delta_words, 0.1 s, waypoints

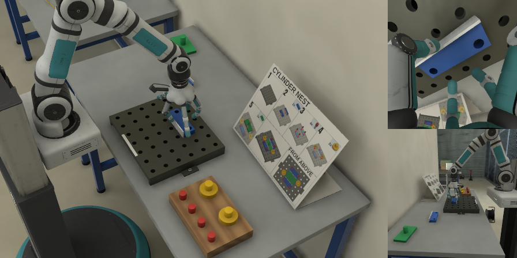R -46 1282 1337, 3 100 0, 87 -3 49, 68, tips 0 -42 147, 112 -36 130, 24 34 147, -25 34 147, -112 -36 130. Base. Camera 1372, 0 71 70, 100 0 0

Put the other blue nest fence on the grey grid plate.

R right 25 up 50 away 22 tipaway 0 open 1t500500500i500499499m500500500r500500500l500500499 B500500500
